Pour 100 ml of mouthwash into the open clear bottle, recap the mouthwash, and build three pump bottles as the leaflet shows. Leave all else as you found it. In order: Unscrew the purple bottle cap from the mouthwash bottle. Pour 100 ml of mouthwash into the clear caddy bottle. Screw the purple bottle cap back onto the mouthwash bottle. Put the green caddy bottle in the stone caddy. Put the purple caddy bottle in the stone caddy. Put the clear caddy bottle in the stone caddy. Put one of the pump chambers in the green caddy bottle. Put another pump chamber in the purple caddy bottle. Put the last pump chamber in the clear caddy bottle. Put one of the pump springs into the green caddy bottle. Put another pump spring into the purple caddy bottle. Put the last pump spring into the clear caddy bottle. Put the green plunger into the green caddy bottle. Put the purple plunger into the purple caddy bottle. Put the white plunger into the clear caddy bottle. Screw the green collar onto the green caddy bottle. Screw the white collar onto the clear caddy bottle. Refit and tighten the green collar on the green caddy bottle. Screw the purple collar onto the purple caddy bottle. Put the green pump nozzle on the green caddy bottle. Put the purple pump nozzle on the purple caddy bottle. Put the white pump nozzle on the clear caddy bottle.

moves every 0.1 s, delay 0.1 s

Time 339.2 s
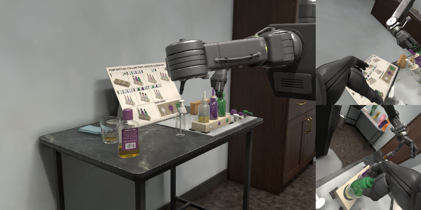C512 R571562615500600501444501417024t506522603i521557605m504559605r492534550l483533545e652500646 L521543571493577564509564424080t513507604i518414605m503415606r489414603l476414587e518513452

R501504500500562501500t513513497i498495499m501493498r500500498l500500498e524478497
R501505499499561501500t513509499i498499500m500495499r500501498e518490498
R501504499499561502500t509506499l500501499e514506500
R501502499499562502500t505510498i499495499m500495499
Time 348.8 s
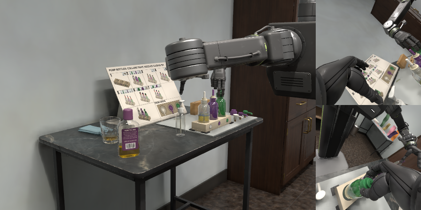C512 R570561615500600500479500402025t513520604i520557605m505559606r492536547l482535543e644502646 L521543571493577564509564424080t513507604i518414605m503415606r489414603l476414587e518512452

Rt499506499i499499500m500494498
R501498500t499506499l500500501
R501495500t500510498i500498500m500493498r500500501
R501494500t500513497i500496499m500492497
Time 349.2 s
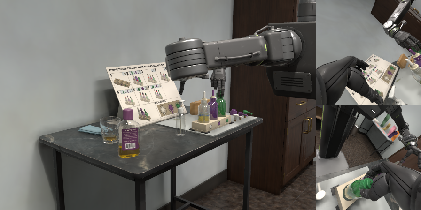C512 R570561615500600500479500402027t512519604i520557605m505559606r491536547l482535543e644502646 L521543571493577564509564424080t513507604i518414605m503415606r489414603l476414587e518512452

R501494499l500500499
R500496497r500500499
R500497495
R502498495
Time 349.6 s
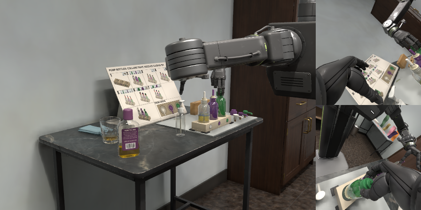C512 R570559614500600500479500402026t512519604i520557605m505559606r492536547l482535543e644501646 L521543571493577564509564424080t513507604i518414605m503415606r489414603l476414587e518512452

R505499497
R506500501
R506500505
R502500507
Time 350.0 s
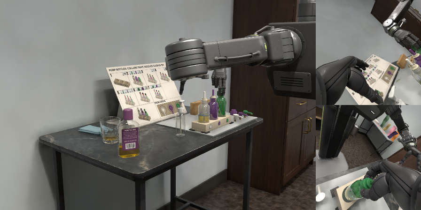C512 R571559614500600500479501402026t512519604i520557605m505559606r492536547l481535543e645501646 L521543571493577564509564424080t513507604i518414605m503415606r489414603l476414587e518512452

R498500507
R495500504
R494500501
R495500497
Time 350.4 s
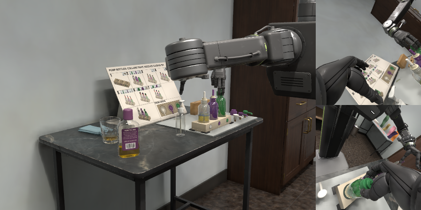C512 R570560616500600500479500402026t512519604i520557605m505559606r492536547l481535543e644502646 L521543571493577564509564424080t513507604i518414605m503415606r489414603l476414587e518512452

R496500493t500513497m500491497
R500499492e495495499
R503499492e501497500
R505500497e501498500
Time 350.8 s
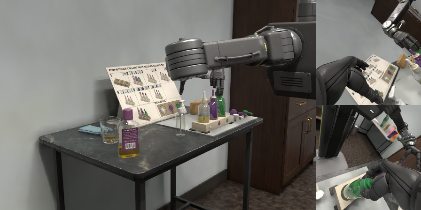C512 R569560614500600500479501402026t512520604i520557605m505559606r492536547l481535543e643501645 L521543571493577564509564424080t513507604i518414605m503415606r489414603l476414587e518512452

R505501502
hold
hold
hold
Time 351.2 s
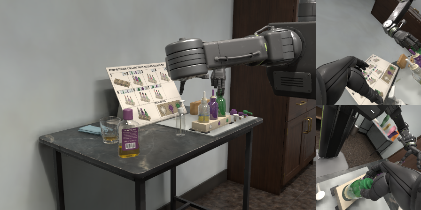C512 R570560615500600500479500402026t512520604i520557605m505559606r492536547l481535543e644501646 L521543571493577564509564424080t513507604i518414605m503415606r489414603l476414587e518512452

R501500500
hold
hold
R501501500t501515497i499496499m500489497
